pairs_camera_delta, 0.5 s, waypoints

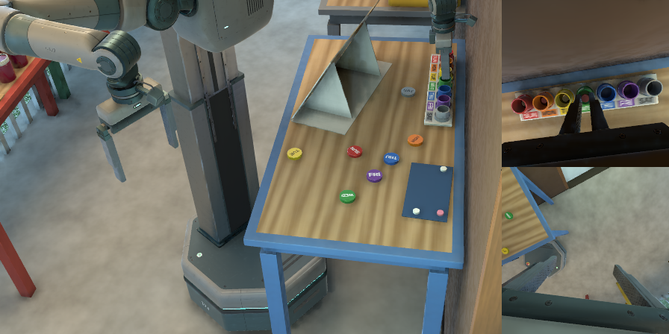R -220 -20 1394, 11 73 67, -73 52 -44, 128. L 635 -306 2145, 22 74 64, -24 68 -70, 16. Base. Camera 1356, -11 -73 -67

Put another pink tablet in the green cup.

R: position x=+0 y=+1 z=+0 | L: position x=+1 y=+4 z=+4 grip=+15 | base forward=+0 left=+0 turn_left=+0.0
